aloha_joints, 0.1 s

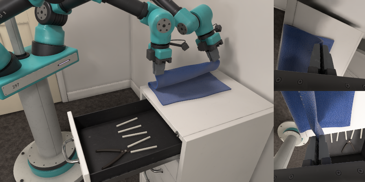R joints -29 68 60 -20 64 -15, 735 105 217, 1 -2 -100, 82 -57 1, 4. L joints 2 59 62 -40 36 88, 888 338 221, 46 9 -88, 83 -41 39, 4. Camera 1074 -598 624, -45 71 -54, 85 53 0
[0.036, 1.022, 1.077, -0.693, 0.624, 1.532, 0.04, -0.513, 1.178, 1.049, -0.358, 1.120, -0.264, 0.04]

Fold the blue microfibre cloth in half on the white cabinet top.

[0.039, 1.084, 1.032, -0.708, 0.556, 1.566, 0.00, -0.471, 1.238, 0.959, -0.339, 1.141, -0.320, 0.00]
